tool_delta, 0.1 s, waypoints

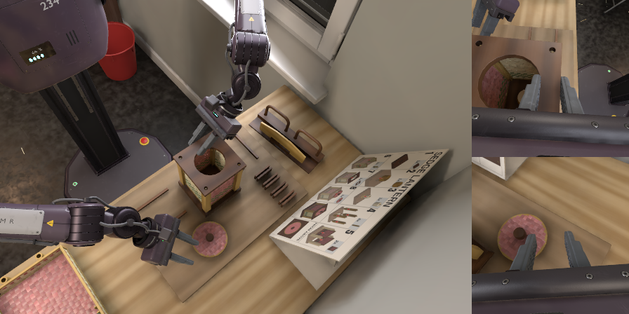R -54 858 169, 69 70 -15, -21 0 -98, 39. L -46 751 417, -54 71 -45, -64 0 77, 26. Base. Camera 943, 6 89 46, 100 -7 0

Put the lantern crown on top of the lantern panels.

R500501500 L498500502500500500474 B500500500
